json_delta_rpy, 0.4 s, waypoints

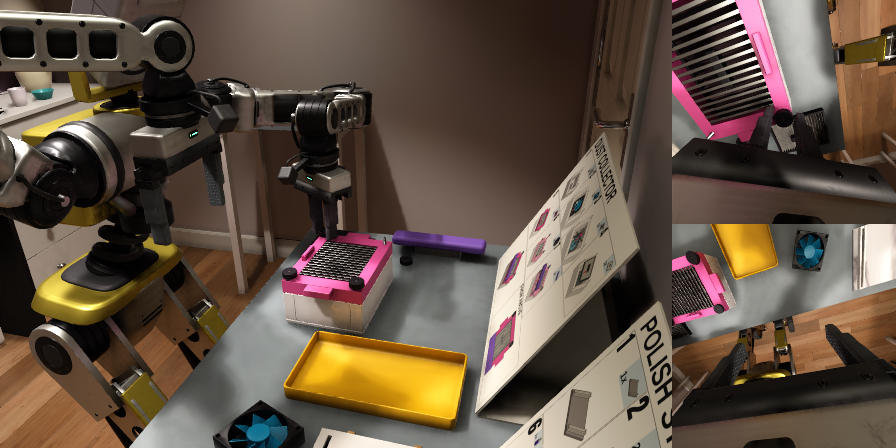R 282 -192 1064, 0 0 -100, 0 -100 0, 110. L 322 128 898, 0 0 -100, -87 49 0, 29. Base. Camera 710 -734 1351, -35 83 -43, 93 36 -6

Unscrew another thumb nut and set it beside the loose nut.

{"left": {"grip": 0.18}, "base": {"forward": -0.1, "left": 0.0, "turn_left": 0.0}}
